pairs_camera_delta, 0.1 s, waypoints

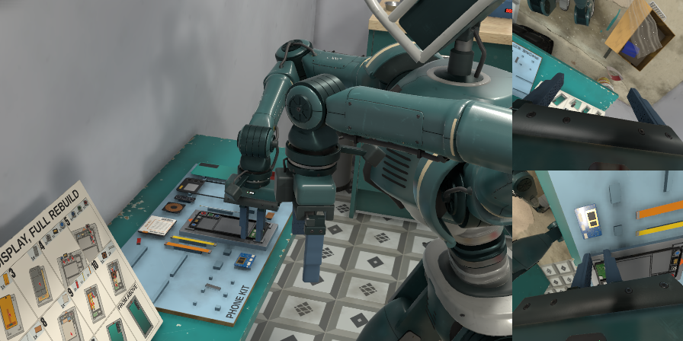R -9 131 1575, -4 90 43, -96 -16 23, 21. L 66 104 1016, -4 90 43, 7 43 -90, 110. Base. Camera 1625, 4 -90 -43

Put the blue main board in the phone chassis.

R: position x=-12 y=+30 z=-40 rotation rx=+0.1 ry=-0.3 rz=-0.6 grip=+21 | L: position x=+0 y=+1 z=+0 rotation rx=+0.0 ry=+0.0 rz=-0.1 | base forward=+0 left=+1 turn_left=+0.0
